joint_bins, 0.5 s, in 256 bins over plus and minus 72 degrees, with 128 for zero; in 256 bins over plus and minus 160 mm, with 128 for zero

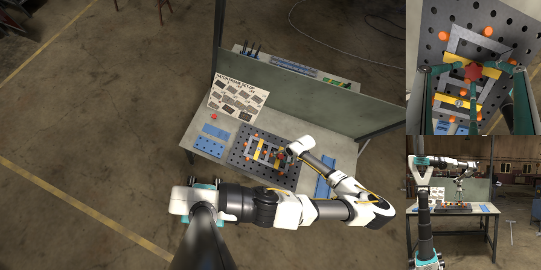R joints 34 90 -69 117 71 -59 -119, 352 -515 930, 0 0 -100, -88 47 0, 61, tips 0 -37 200, 32 18 199, -32 18 200. Torso joints 544. Base. Camera 28 -7 2043, 36 4 -93, 11 -99 -1

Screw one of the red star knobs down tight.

127 128 129 128 129 128 97 69 128 132 127 124 126 128 132 126 127 128 128 128 128
